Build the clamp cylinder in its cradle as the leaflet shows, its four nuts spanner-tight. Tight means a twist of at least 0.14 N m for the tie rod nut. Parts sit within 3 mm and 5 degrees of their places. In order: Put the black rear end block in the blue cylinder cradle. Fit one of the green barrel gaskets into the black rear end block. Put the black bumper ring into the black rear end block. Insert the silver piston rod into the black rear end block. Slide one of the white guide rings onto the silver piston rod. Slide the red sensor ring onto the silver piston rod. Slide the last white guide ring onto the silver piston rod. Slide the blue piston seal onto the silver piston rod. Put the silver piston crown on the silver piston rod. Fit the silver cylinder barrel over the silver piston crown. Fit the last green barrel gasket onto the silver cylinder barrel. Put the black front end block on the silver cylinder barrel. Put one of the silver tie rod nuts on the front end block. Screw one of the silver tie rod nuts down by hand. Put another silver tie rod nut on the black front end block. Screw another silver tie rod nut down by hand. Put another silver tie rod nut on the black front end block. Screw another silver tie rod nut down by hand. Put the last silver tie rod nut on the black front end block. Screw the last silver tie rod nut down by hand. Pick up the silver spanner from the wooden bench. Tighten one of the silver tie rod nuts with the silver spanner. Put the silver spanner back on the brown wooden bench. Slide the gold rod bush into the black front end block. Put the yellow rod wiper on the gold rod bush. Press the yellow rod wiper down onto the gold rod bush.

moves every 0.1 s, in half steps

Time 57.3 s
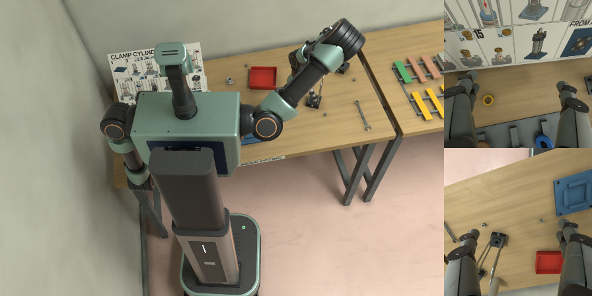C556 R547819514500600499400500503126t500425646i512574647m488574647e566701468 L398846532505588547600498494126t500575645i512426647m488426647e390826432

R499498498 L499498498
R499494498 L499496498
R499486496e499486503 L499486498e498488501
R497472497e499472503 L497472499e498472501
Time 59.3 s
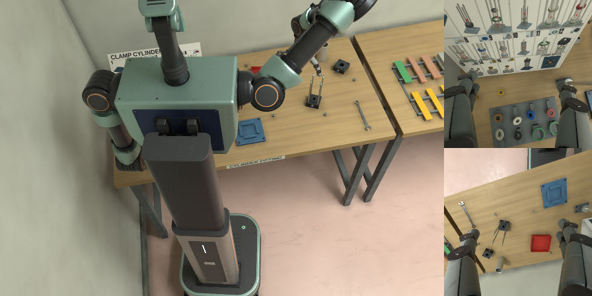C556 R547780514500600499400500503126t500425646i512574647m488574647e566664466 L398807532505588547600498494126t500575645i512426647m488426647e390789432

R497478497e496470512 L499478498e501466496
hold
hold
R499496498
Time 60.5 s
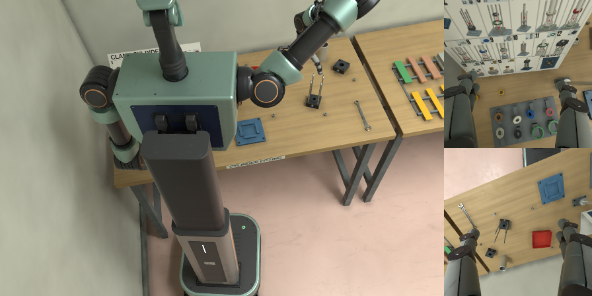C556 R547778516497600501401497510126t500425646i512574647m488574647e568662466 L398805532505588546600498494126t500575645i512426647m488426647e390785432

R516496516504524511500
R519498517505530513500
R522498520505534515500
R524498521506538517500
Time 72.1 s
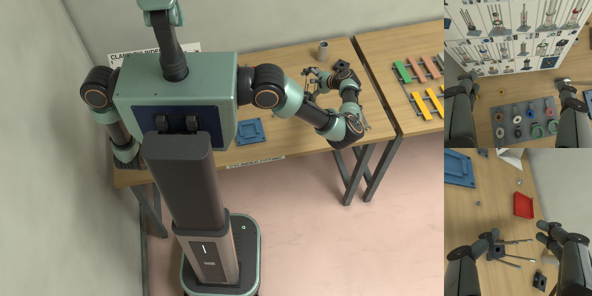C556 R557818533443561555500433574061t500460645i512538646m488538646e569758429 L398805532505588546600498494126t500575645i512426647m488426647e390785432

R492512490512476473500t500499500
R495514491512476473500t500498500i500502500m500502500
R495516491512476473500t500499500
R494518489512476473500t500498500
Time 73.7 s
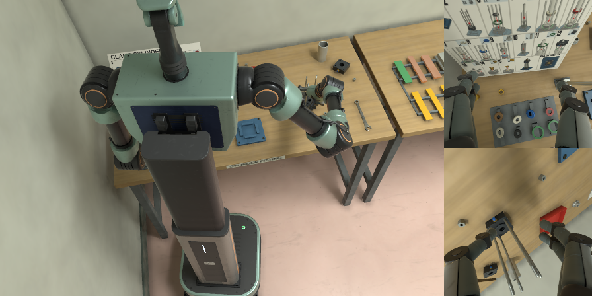C556 R559838527472584546411459522072t500455645i512543646m488544646e562766426 L398805532505588546600498494126t500575645i512426647m488426647e390785432

R511522494508480470500
R514522493506480468500m500501500
R516522492505480466500t500499500
R516524492505480466500t500498500i500502500m500502500
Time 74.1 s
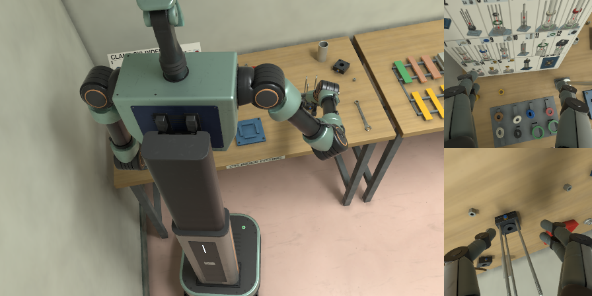C556 R563843526486587547402481506074t500454645i512545646m488545646e559768425 L398805532505588547600498494126t500575645i512426647m488426647e390785432

R516522492504482469500
R517520494503484471500m500502500
R515516495502488476500t500499500
R509512497502492482500
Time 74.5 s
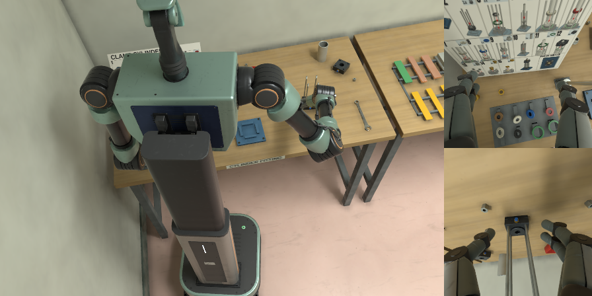C556 R567847526496588547400498496077t500452645i512546646m488546646e556770424 L398805532505588546600498494126t500575645i512426647m488426647e390785432

R505506496
hold
hold
hold
R496502501t500503500i500498500m500497500
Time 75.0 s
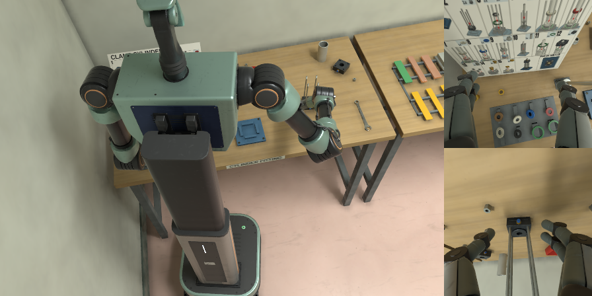C556 R568848525499588548400501495078t500452645i512546646m488547646e555771424 L398805532505588547600498494126t500575645i512426647m488426647e390785432

R496506506t500506500i500495500m500495500
R498510513t500502500i500498500m500498500
R498514518501500497500
R498518524t500498500i500502500m500502500
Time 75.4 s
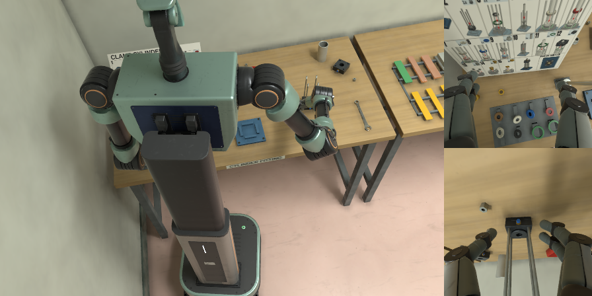C556 R568851529499588548400502495072t500455645i512544646m488544646e552773428 L398805532505588546600498494126t500575645i512426647m488426647e390785432

R500522525
R499524528
R498524526
R498520524501500497500
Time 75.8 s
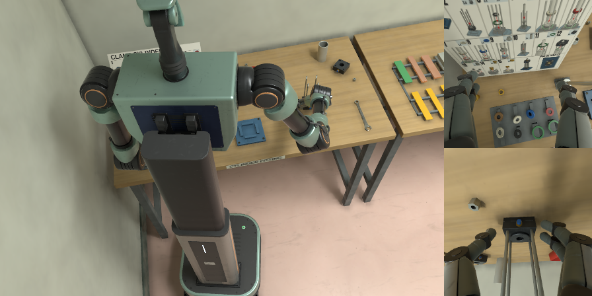C556 R568856535499588548400502495074t500454645i512545646m488545646e548776435 L398805532505588546600498494126t500575645i512426647m488426647e390785432

R496516518
R498512511
R498510505
R499504503
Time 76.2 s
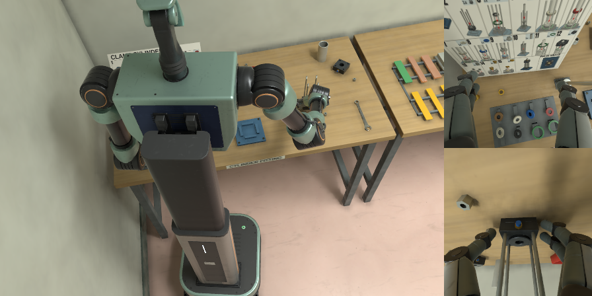C556 R567859537500587549400503494074t500454645i512545646m488545646e545777440 L398805532505588547600498494126t500575645i512426647m488426647e390785432

hold
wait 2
R497496497t500502500i500498500m500498500
R495496498t500505500i500496500m500496500
Rt500507500i500492500m500492500
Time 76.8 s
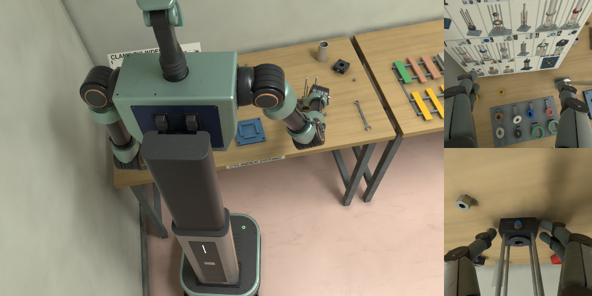C556 R567859537500587548400503495073t500455645i512545646m488545646e545777440 L398805532505588546600498494126t500575645i512426647m488426647e390785432

Rt500501500i500498500m500498500
Rt500505500i500496500m500496500
Rt500505500i500495500m500495500
Rt500505500
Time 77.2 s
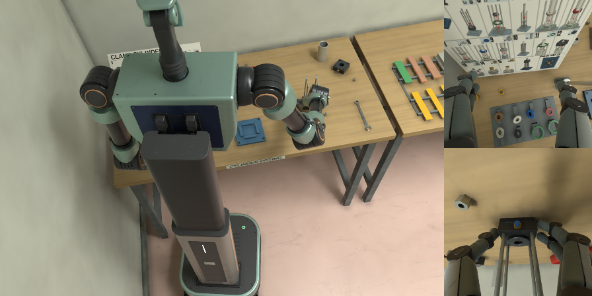C556 R567859537500587548400503495060t500461646i512539646m488539646e545777440 L398805532505588546600498494126t500575645i512426647m488426647e390785432

Rt500501500i500495500m500495500
Rt500502500i500499500m500499500
Rt500506499i500497500m500497500
R499498498t500509499i500495500m500495500
hold
Rt500509498i500494499m500494499
Ri500493499
Rt500508499
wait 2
Rt500517496i500488498m500488498
Rt500528492i500479496m500479496
Rt500534489i500474494m500474494
Rt500533489
Rt500534488i500474493m500474493
hold
R499496498
R497492499
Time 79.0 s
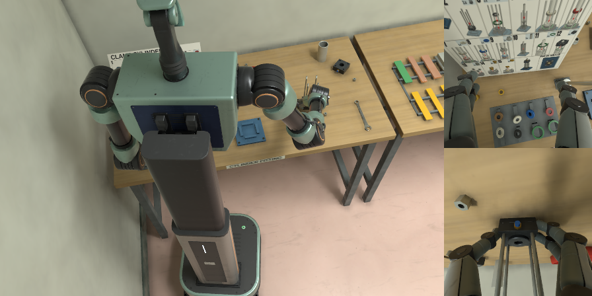C556 R567859537500587548400503495054t500465645i512535646m488535646e545777440 L398805532505588546600498494126t500575645i512426647m488426647e390785432

R497486499
R499480498
R499476498
R499472496
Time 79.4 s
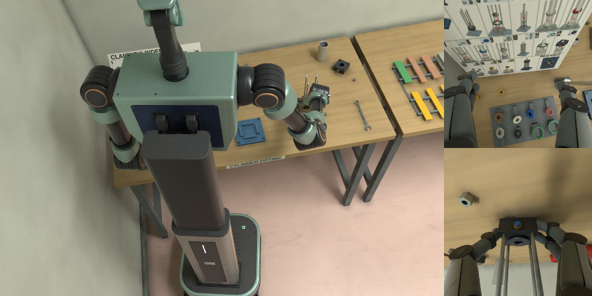C556 R567857537500588548400503495054t500465645i512535646m488535646e546776439 L398805532505588546600498494126t500575645i512426647m488426647e390785432

R497470497
R497472499
R499478498
R499482498
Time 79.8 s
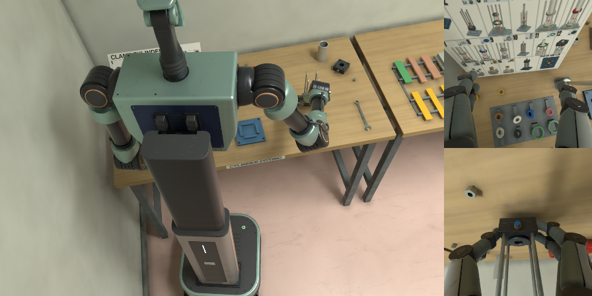C556 R567852537500588548400503495054t500465645i512535646m488535646e548776437 L398805532505588546600498494126t500575645i512426647m488426647e390785432

R497486499
hold
hold
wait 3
R498494501
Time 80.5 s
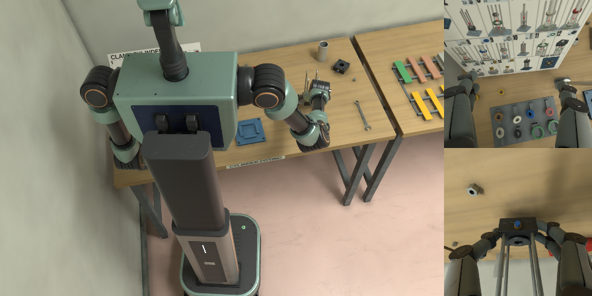C556 R567851537500588548400503495054t500465645i512535646m488535646e548775437 L398805532505588546600498494126t500575645i512426647m488426647e390785432

hold
R497494499
hold
hold
R492494494
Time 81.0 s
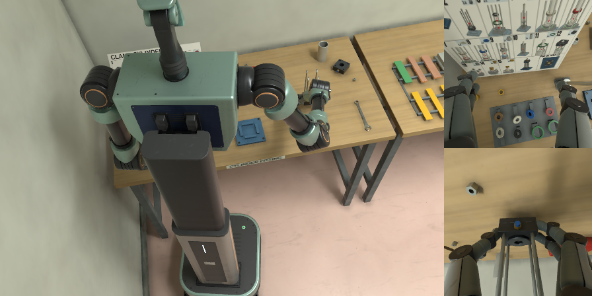C556 R567851538500588548400503495054t500465645i512535646m488535646e548776437 L398805532505588546600498494126t500575645i512426647m488426647e390785432

R484494491
R475496483502498499500
R467496480
R459494474501498502500
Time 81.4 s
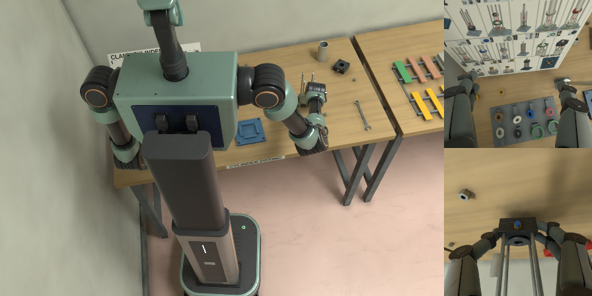C556 R562851535500587549400503494054t500465645i512535646m488535646e546776433 L398805532505588546600498494126t500575645i512426647m488426647e390785432

R450492473503496501500
R443492469
R434492464502496499500
R431492461
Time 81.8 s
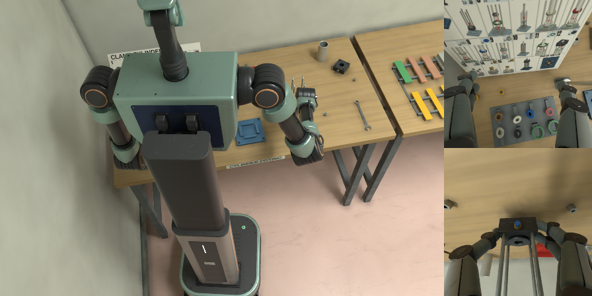C556 R551851529498587549400503491054t500465645i512535646m488535646e542778425 L398805532505588546600498494126t500575645i512426647m488426647e390785432

R430494459502496499500
R433494460
R434494462503496501500
R432492464
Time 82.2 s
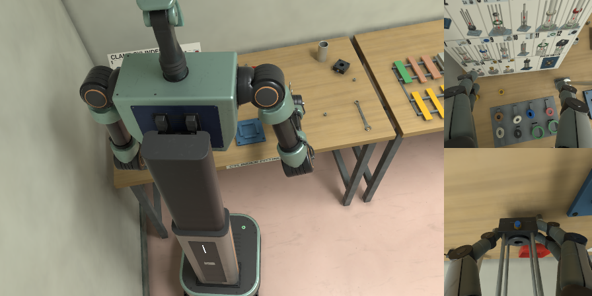C556 R536850521497586550401503489054t500465645i512535646m488535646e534780416 L398805532505588546600498494126t500575645i512426647m488426647e390785432

R432494462501496502500
R434494464502496499500
R434496464502496499500
R432496462
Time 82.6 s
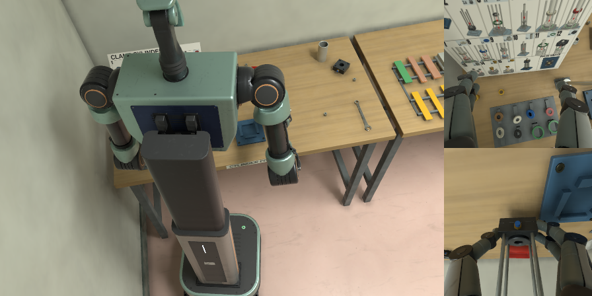C556 R522850513496586550401504486054t500465645i512535646m488535646e521781408 L398805532505588546600498494126t500575645i512426647m488426647e390785432

R431496461501496502500
R432498464503496501500
R436500467502496499500
R441502472500496500500
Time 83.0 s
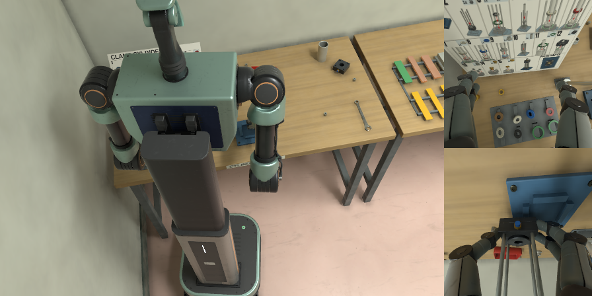C556 R508850507495586551401504484054t500465645i512535646m488535646e506779402 L398805532505588546600498494126t500575645i512426647m488426647e390785432

R448500474
R456502477501498502500
R469502485
R484500491500498500500
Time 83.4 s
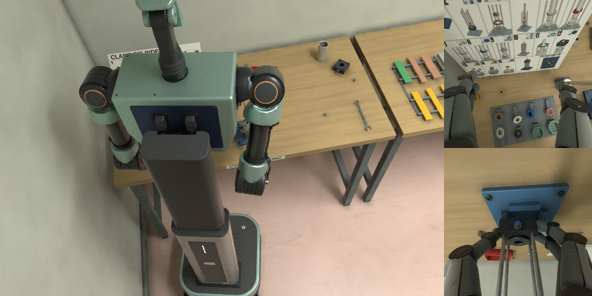C556 R500851503494586551402503483054t500465645i512535646m488535646e495777399 L398805532505588546600498494126t500575645i512426647m488426647e390785432

hold
hold
hold
hold
hold
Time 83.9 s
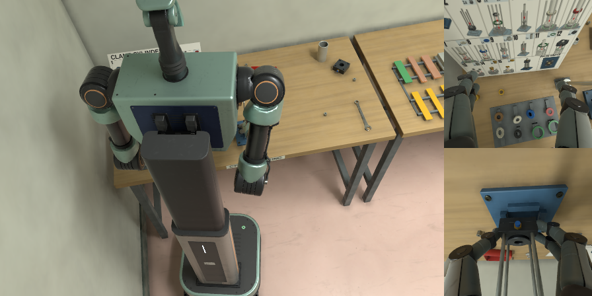C556 R499851503493586550402503482054t500465645i512535646m488535646e494777399 L398805532505588546600498494126t500575645i512426647m488426647e390785432

R501496497
hold
R502498499
hold
R501496497
R501496497502500499500
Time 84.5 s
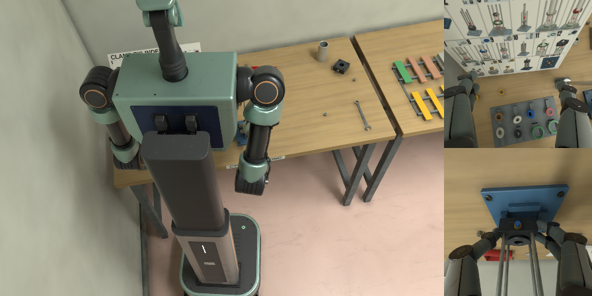C556 R500852503493586550402503482054t500465645i512535646m488535646e495777399 L398805532505588546600498494126t500575645i512426647m488426647e390785432

R505496496 B500502500
R513496495 B500506500
R520496495 B500509500
R520496497t500533489i500473493 B500511500
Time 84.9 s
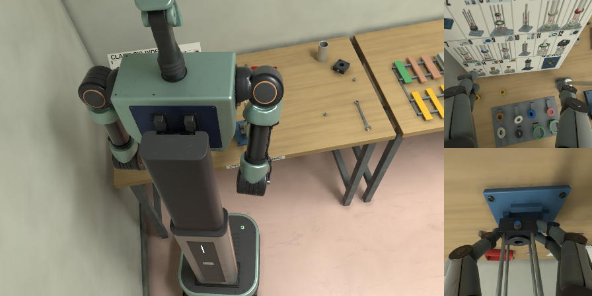C556 R500852503494586551402503482054t500465645i512535646m488535646e496777399 L396805532505588547600498494126t500575645i512426647m488426647e388785432

R518494498 B500511500
R516494497 B500510500
R511496496 B500507500
hold
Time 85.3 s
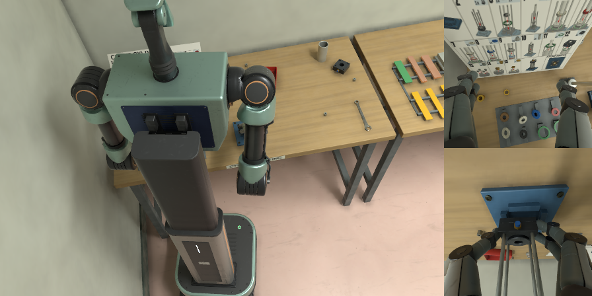C556 R499851503494586551402503482054t500465645i512535646m488535646e496778399 L391805532505588546600498494126t500575645i512426647m488426647e384785432

hold
hold
R501498496
R496498495
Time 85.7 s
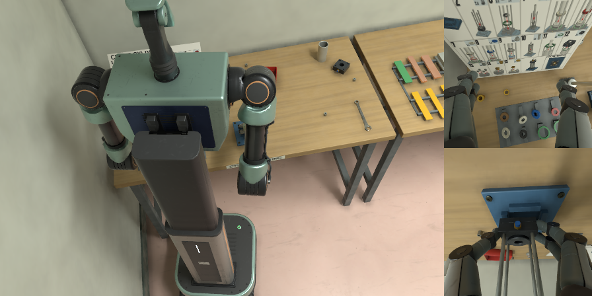C556 R500852503494586551402503482054t500465645i512535646m488535646e496778399 L392805532505588546600498494126t500575645i512426647m488426647e384785432

R490500497
R489500498503500501500
R490502497
R492504494
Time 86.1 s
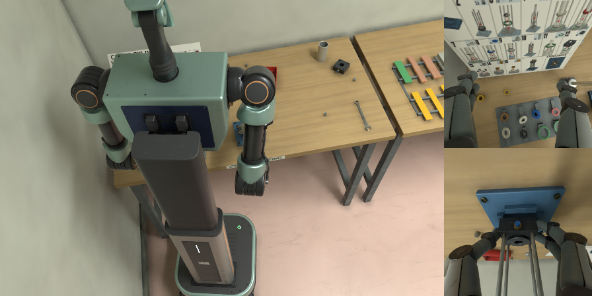C556 R498853503493586551402503482054t500465645i512535646m488535646e495777398 L392805532505588546600498494126t500575645i512426647m488426647e384785432

R494502494
R498500494501498502500
hold
hold
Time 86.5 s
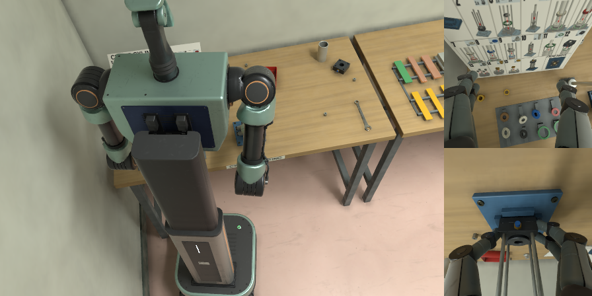C556 R497854502492585551402502481054t500465645i512535646m488535646e495777398 L392805532505588546600498494126t500575645i512426647m488426647e384785432

R499496498
hold
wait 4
R499498496
hold
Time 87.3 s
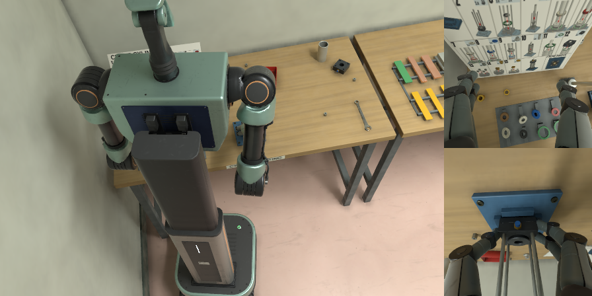C556 R497854502492585551402502481054t500465645i512535646m488535646e494777398 L392805532505588546600498494126t500575645i512426647m488426647e384785432

R499500496
hold
R499498498
R499498498
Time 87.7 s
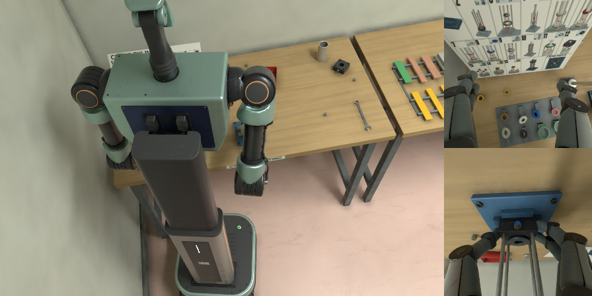C556 R497854502492585551402502481054t500465645i512535646m488535646e494777398 L392805532505588546600498494126t500575645i512426647m488426647e384785432

R500500500
R500500500
R499500498
hold
R499496498
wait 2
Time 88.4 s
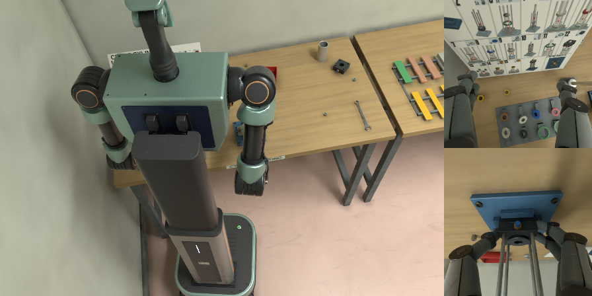C556 R497855502492586551402502481054t500465645i512535646m488535646e494777399 L392805532505588546600498494126t500575645i512426647m488426647e384785432

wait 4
R499496496t500527493i500478495m500478495
Rt500521496i500483497m500483497
Rt500514498i500488498m500488498
Rt500511499i500491499m500491499
